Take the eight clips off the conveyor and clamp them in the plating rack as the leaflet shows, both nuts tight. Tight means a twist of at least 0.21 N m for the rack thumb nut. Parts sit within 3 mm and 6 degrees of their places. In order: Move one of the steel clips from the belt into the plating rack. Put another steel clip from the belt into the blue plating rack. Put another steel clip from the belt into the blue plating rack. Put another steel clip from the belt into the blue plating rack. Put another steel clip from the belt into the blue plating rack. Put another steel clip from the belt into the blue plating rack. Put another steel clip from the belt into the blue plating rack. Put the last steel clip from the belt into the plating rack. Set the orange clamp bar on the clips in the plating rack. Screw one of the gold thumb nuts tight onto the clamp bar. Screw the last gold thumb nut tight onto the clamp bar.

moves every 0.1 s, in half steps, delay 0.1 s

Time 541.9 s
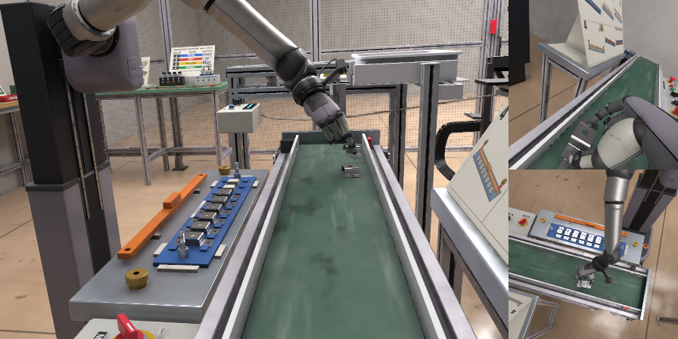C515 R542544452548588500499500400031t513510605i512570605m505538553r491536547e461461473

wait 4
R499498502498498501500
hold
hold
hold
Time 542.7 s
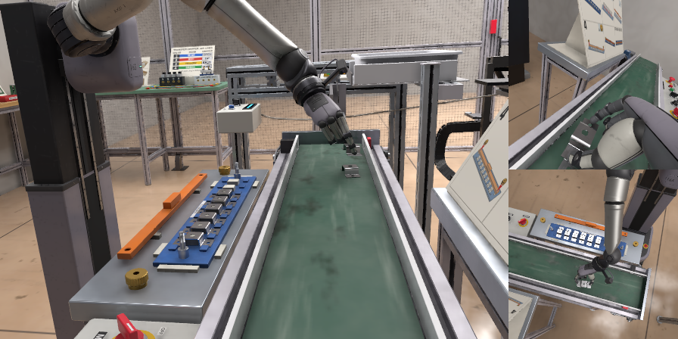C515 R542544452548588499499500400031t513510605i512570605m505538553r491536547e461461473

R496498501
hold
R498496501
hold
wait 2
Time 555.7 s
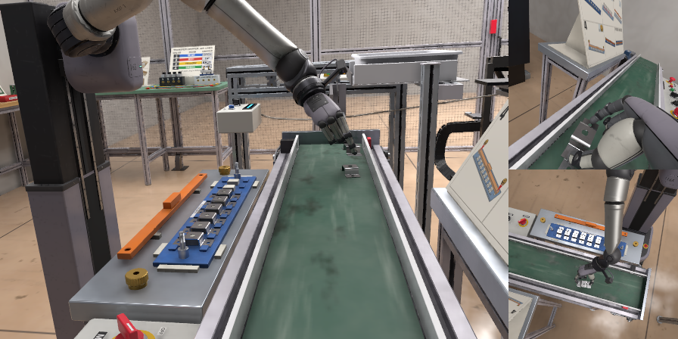C515 R542544452548588499499500400031t513510605i512570605m505538553r491536547e461461473

hold
R498496501
hold
R498496501502500499500
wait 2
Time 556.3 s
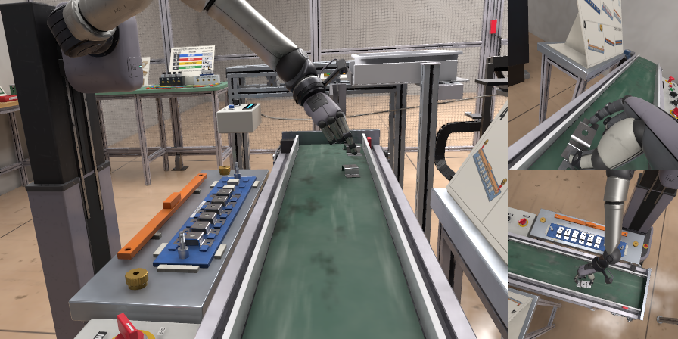C515 R542544452548588499499500400031t513510605i512570605m505538553r491536547e461461473

R497498505
R497498505498500501500
hold
hold
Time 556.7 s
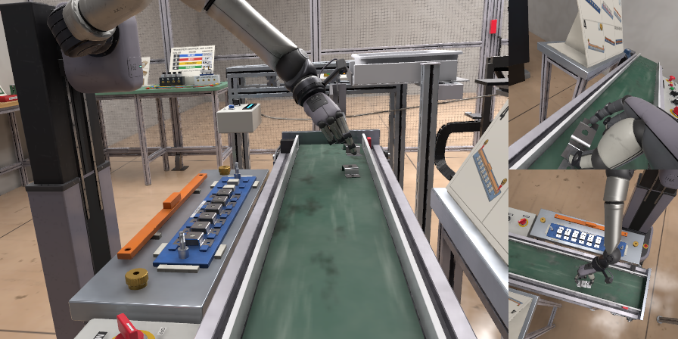C515 R542544453548588500499500400031t513510605i512570605m505538553r491536547e461461473

hold
R498498501500498500500
hold
hold
R499496502
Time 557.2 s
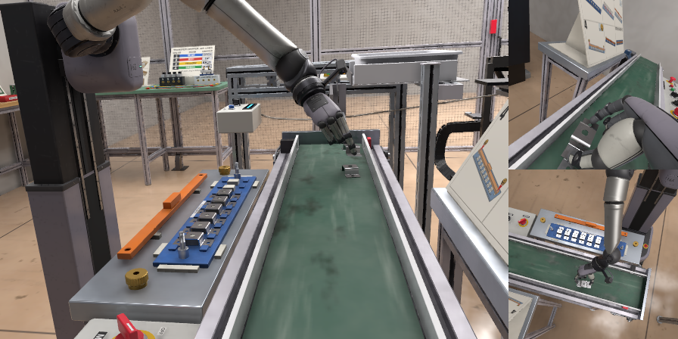C515 R542544452548588500499500400031t513510605i512570605m505538553r491536547e461461473

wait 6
R499498504
R499498504499500498500
hold
hold
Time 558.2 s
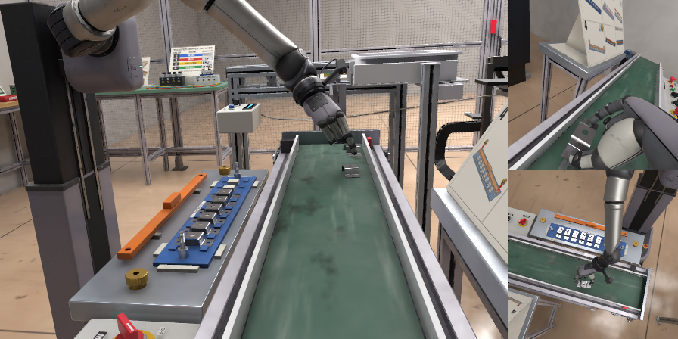C515 R542544453548588500499500400031t513510605i512570605m505538553r491536547e461461473

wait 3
R498496501498502501500
hold
hold
R499498502500500500500
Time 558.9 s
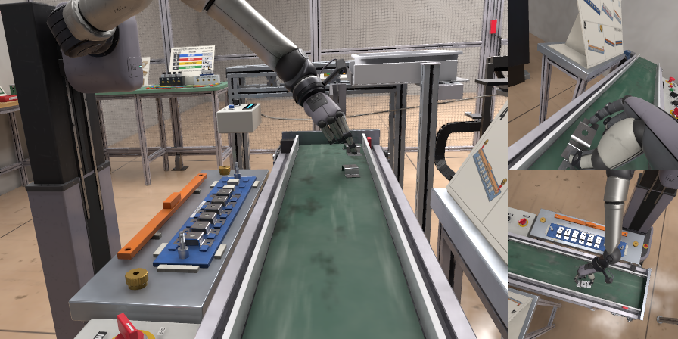C515 R542544452548588499499499400031t513510605i512570605m505538553r491536547e461461473

hold
hold
R497498505500498500500
hold
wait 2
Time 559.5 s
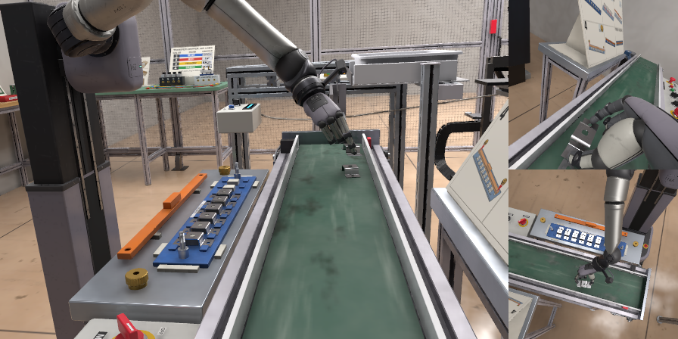C515 R542544453548588499500500400031t513510605i512570605m505538553r491536547e461461473

hold
R498496501502502499500
hold
R499496502500502500500
R499498502
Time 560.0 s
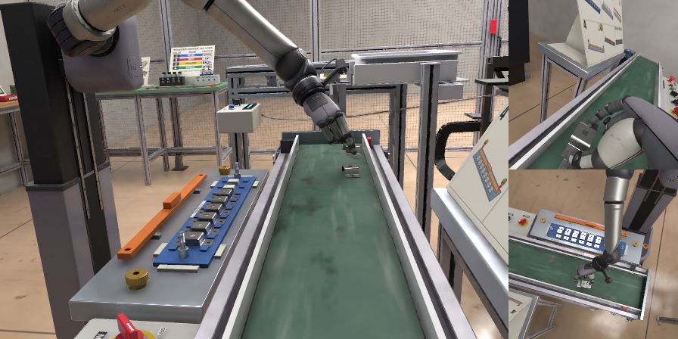C515 R542544452548588500499500400031t513510605i512570605m505538553r491536547e461461473

hold
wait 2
R501498502
hold
hold
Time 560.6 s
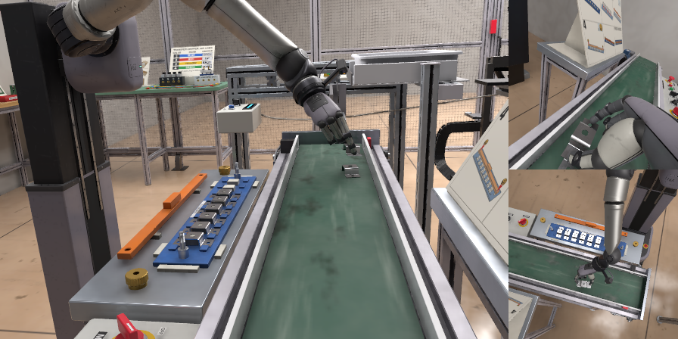C515 R542544452548588499498500400031t513510605i512570605m505538553r491536547e461461473

hold
hold
R497496503500498500500
hold
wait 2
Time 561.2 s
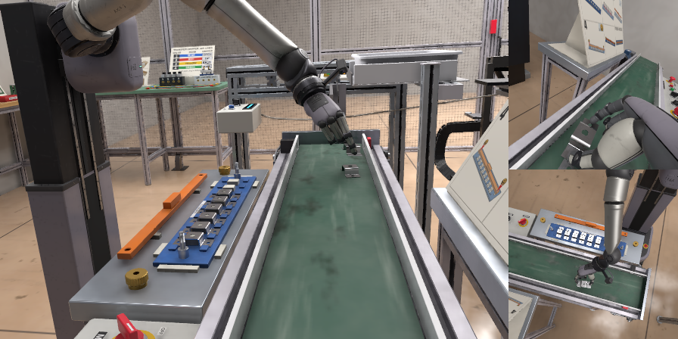C515 R542544452548588500499500400031t513510605i512570605m505538553r491536547e461461473

hold
hold
hold
hold
R498498501
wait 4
R497498505498500499500
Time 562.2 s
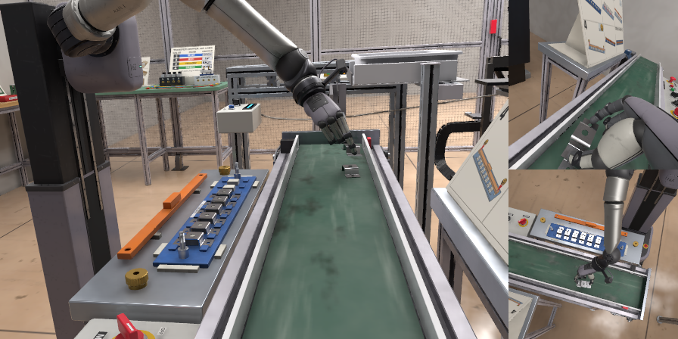C515 R542544452548588500499500400031t513510605i512570605m505538553r491536547e461461473

hold
hold
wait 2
R501496502502500499500
hold
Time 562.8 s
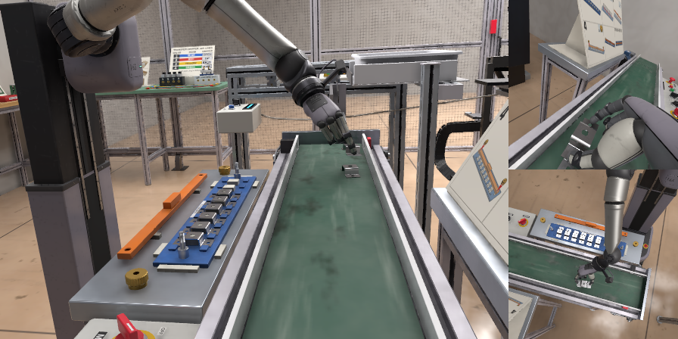C515 R542544452548588499499499400031t513510605i512570605m505538553r491536547e461461473

hold
hold
R497498503
R497498503498500501500
hold
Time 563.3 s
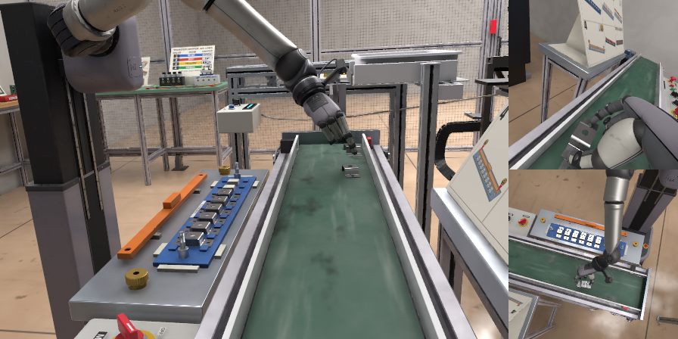C515 R542544452548588500499500400031t513510605i512570605m505538553r491536547e461461473

hold
hold
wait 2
R499498502501500502500
hold
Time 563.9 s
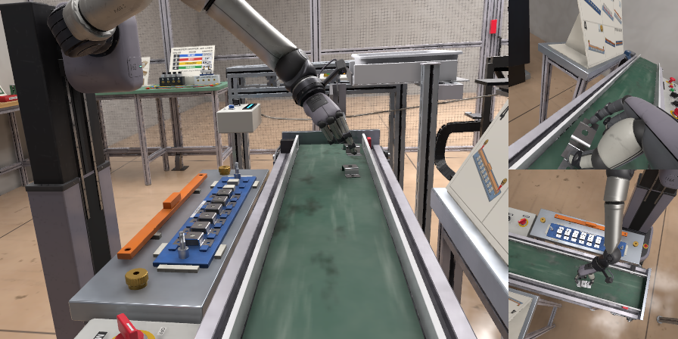C515 R542544452548588499499499400031t513510605i512570605m505538553r491536547e461461473

hold
hold
R499496502499502498500
hold
hold
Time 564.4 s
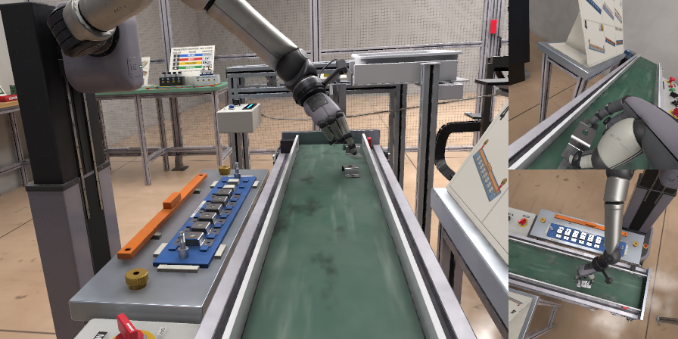C515 R542544452548588499499500400031t513510605i512570605m505538553r491536547e461461473

R499498502500502500500
hold
hold
hold
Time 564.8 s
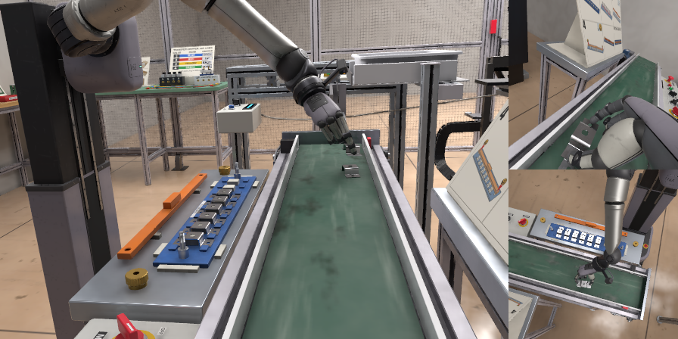C515 R542544452548588499498500400031t513510605i512570605m505538553r491536547e461461473

R499496502500498500500
R499496502500496500500
hold
hold
hold
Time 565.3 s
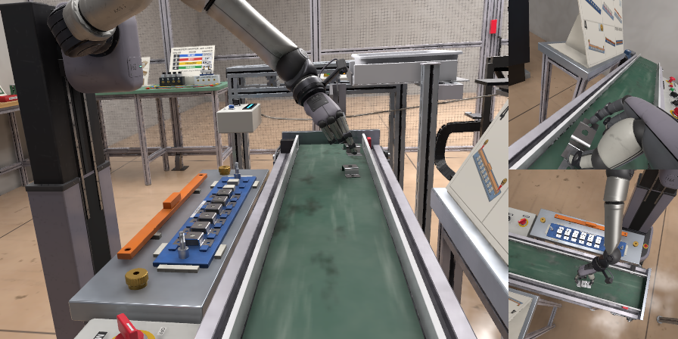C515 R542544452548588500499500400031t513510605i512570605m505538553r491536547e461461473

R497498503
hold
R499498502499500498500
hold
R499498502
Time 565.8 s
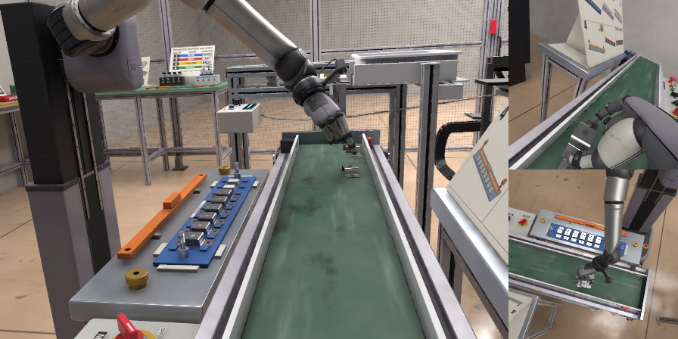C515 R542544452548588500499500400031t513510605i512570605m505538553r491536547e461461473

hold
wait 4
R499496502500502500500
hold
hold
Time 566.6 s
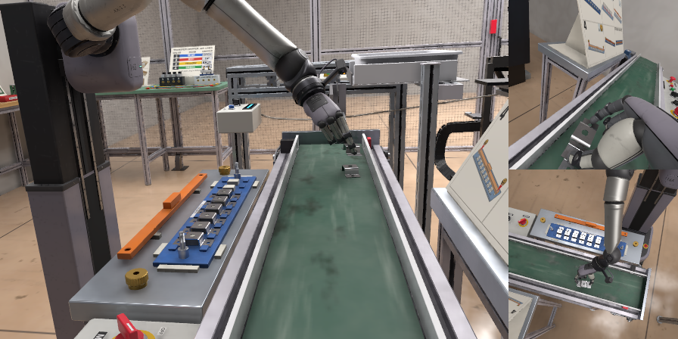C515 R542544452548588499499500400031t513510605i512570605m505538553r491536547e461461473

hold
hold
R499498502501498502500
hold
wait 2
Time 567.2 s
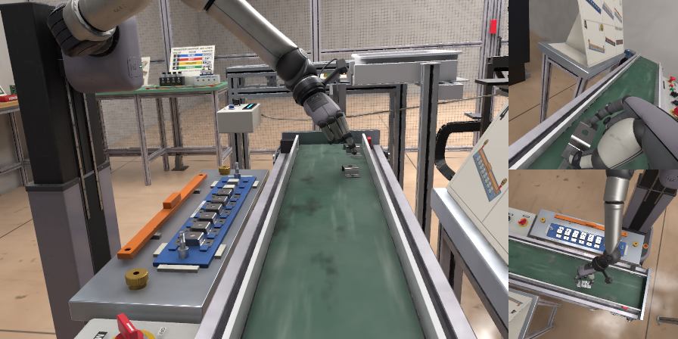C515 R542544452548588500499500400031t513510605i512570605m505538553r491536547e461461473

R499498502498500499500
hold
hold
hold
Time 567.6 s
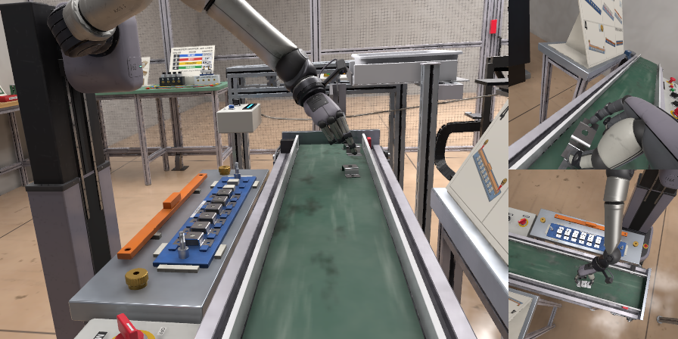C515 R542544452548588499499500400031t513510605i512570605m505538553r491536547e461461473

hold
R497496503500502500500
hold
hold
R499498502
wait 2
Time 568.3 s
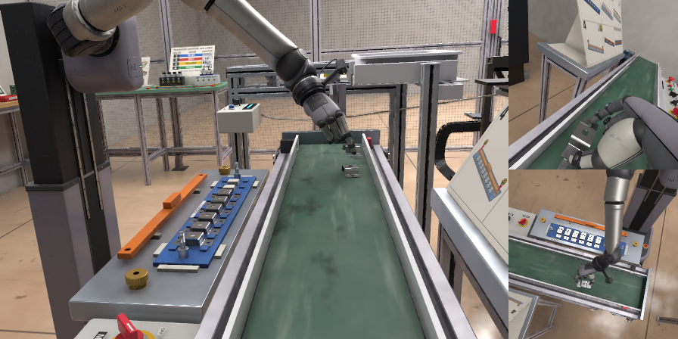C515 R542544452548588499498500400031t513510605i512570605m505538553r491536547e461461473

R499498502500498500500
R499498502500496500500
hold
hold
hold
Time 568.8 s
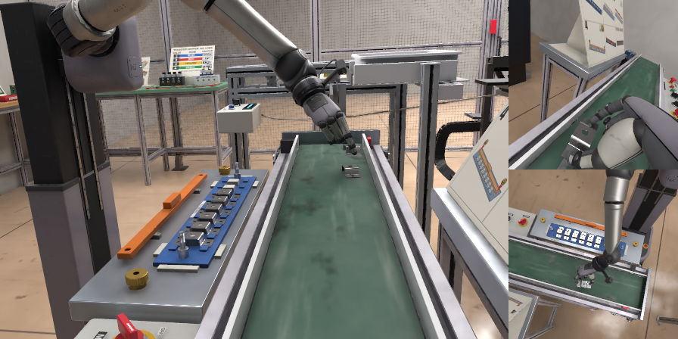C515 R542544452548588500500500400031t513510605i512570605m505538553r491536547e461461473

R499496502
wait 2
R499496502499502498500
hold
R499498502500502500500
R499498502500502500500
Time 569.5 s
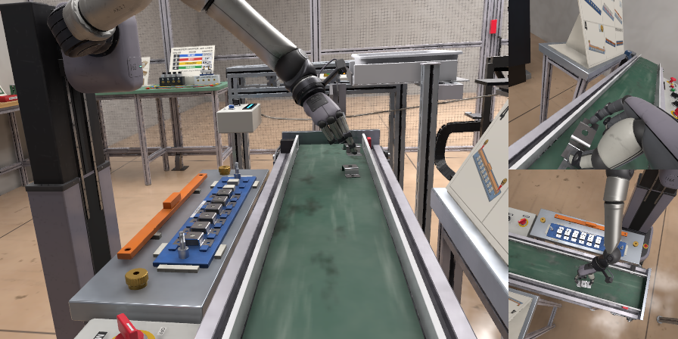C515 R542544452548588499500500400031t513510605i512570605m505538553r491536547e461461473

hold
hold
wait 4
R498498501500498500500
hold
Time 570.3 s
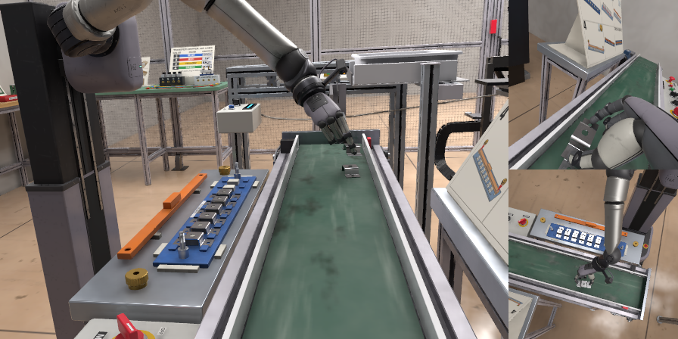C515 R542544452548588499499500400031t513510605i512570605m505538553r491536547e461461473

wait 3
R499496504
R497496505500498500500
hold
hold
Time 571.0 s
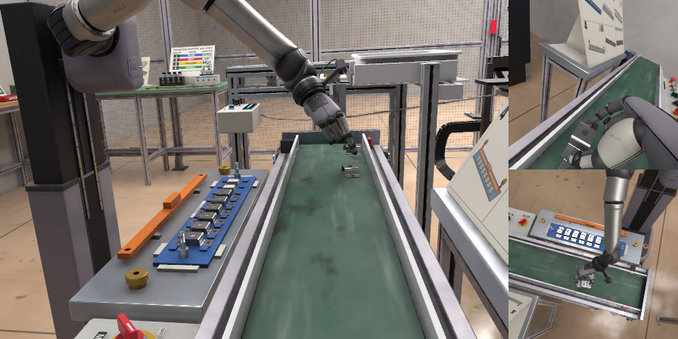C515 R542544452548588500500500400031t513510605i512570605m505538553r491536547e461461473

hold
R499498502500502500500
hold
R499498504500502500500
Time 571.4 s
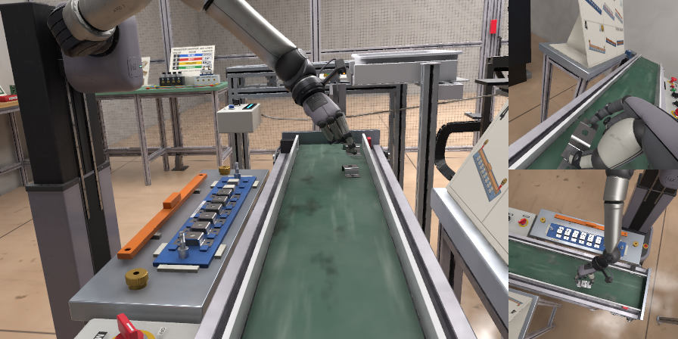C515 R542544452548588500500500400031t513510605i512570605m505538553r491536547e461461473

hold
hold
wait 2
R498498501498498501500
hold
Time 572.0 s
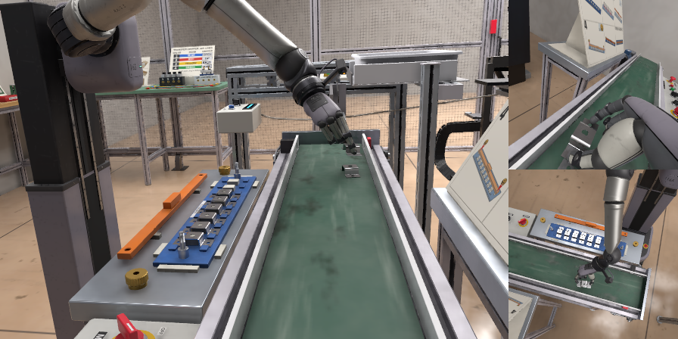C515 R542544453548588500499500400031t513510605i512570605m505538553r491536547e461461473

R499498502500498500500
hold
R499496502
hold
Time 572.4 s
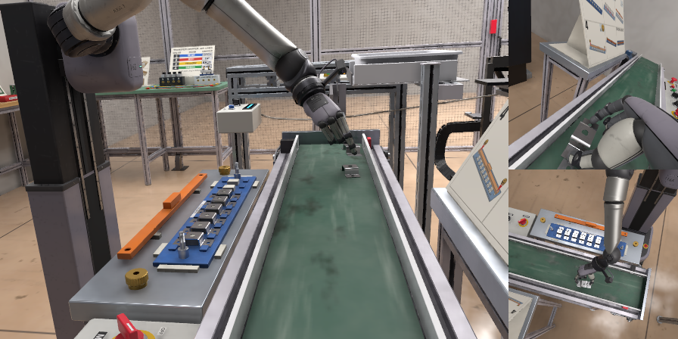C515 R542544453548588500500500400031t513510605i512570605m505538553r491536547e461461473

hold
R499498502500502500500
R499498502500504500500
R499498502498504501500
hold
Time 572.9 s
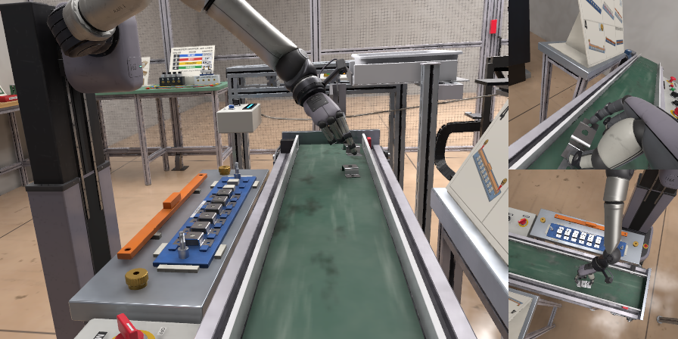C515 R542544452548588500499500400031t513510605i512570605m505538553r491536547e461461473

hold
hold
hold
R498496501501498498500
hold
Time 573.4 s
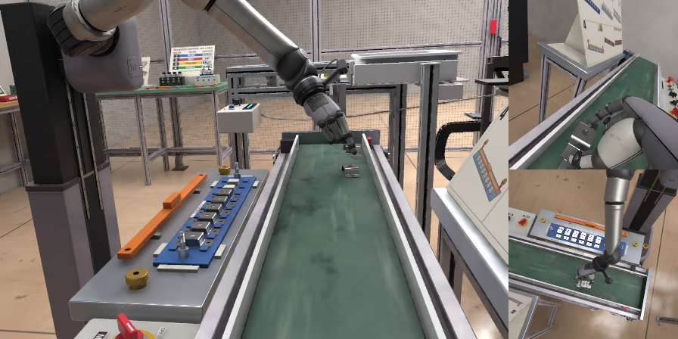C515 R542544452548588499498500400031t513510605i512570605m505538553r491536547e461461473

hold
hold
R499498504498500501500
R499498504498498501500
hold
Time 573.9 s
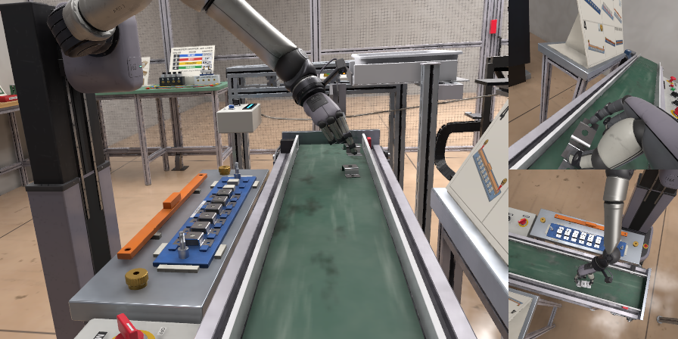C515 R542544452548588500499500400031t513510605i512570605m505538553r491536547e461461473

hold
hold
R497498503
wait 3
R499496502
R499496502501502502500
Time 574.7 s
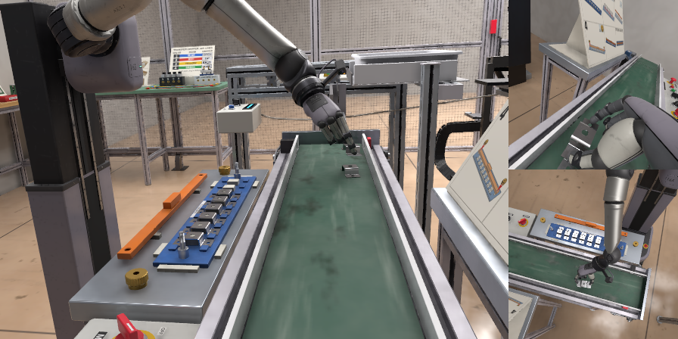C515 R542544452548588500500500400031t513510605i512570605m505538553r491536547e461461473

hold
hold
hold
R499498502499500498500
hold
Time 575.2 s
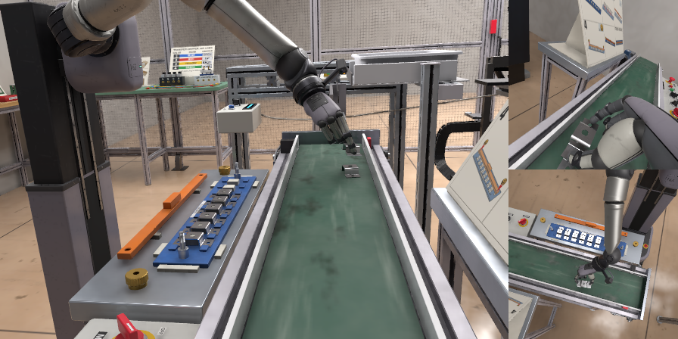C515 R542544452547588499499500400031t513510605i512570605m505538553r491536547e461461473

hold
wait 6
R501498502
hold
hold
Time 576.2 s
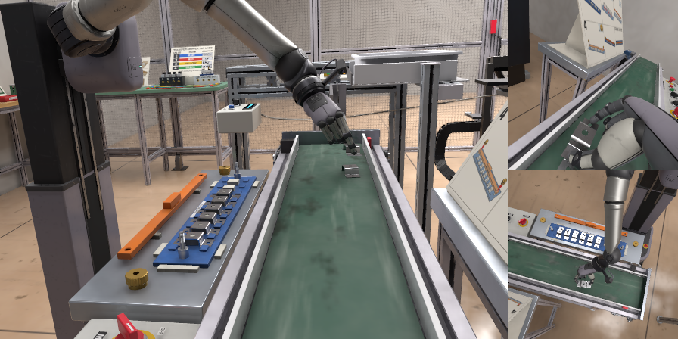C515 R542544452548588499499500400031t513510605i512570605m505538553r491536547e461461473

hold
R497496503500502500500
hold
hold
hold
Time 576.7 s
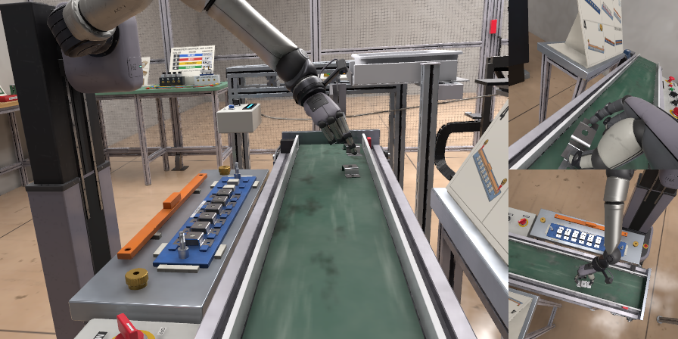C515 R542544452548588499498500400031t513510605i512570605m505538553r491536547e461461473

R499498502
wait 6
R498498501499498498500
hold
hold
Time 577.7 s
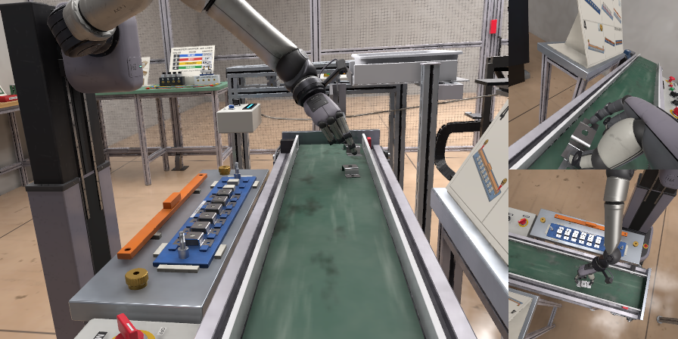C515 R542544452548588499499500400031t513510605i512570605m505538553r491536547e461461473

hold
R499496504
hold
hold
hold
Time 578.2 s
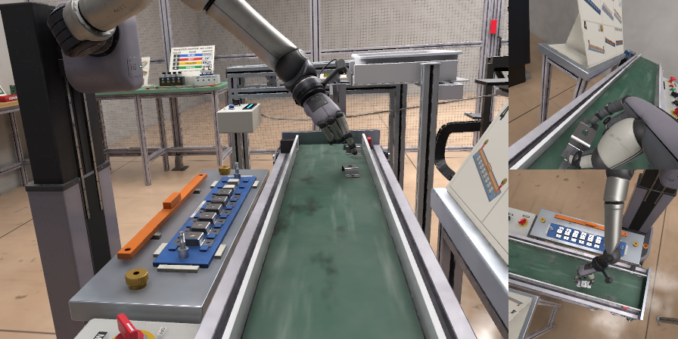C515 R542544452548587499499500400031t513510605i512570605m505538553r491536547e461461473

R497498503501500502500
hold
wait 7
R501496502
hold
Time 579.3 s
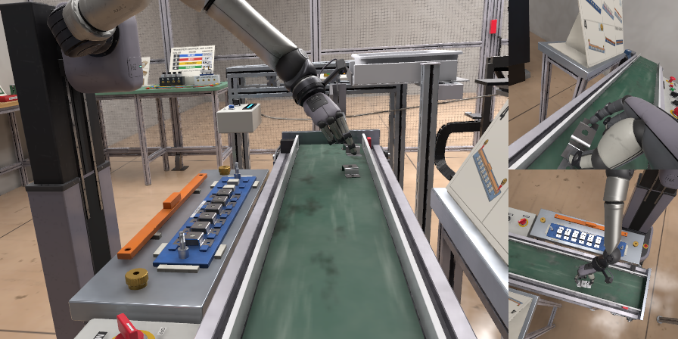C515 R542544452548588500499500400031t513510605i512570605m505538553r491536547e461461473

hold
hold
R497498503
R497498503499502498500
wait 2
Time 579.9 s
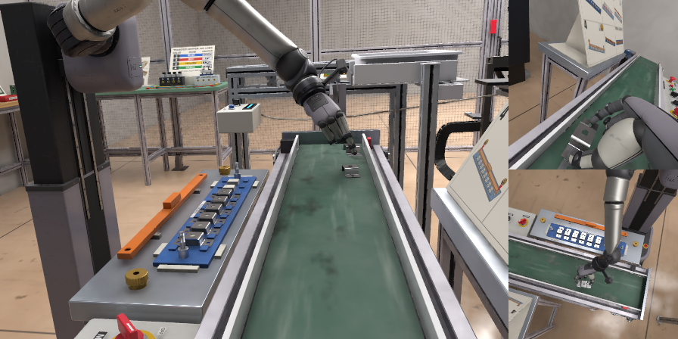C515 R542544452548588500499500400031t513510605i512570605m505538553r491536547e461461473

hold
hold
hold
R499498502498500501500
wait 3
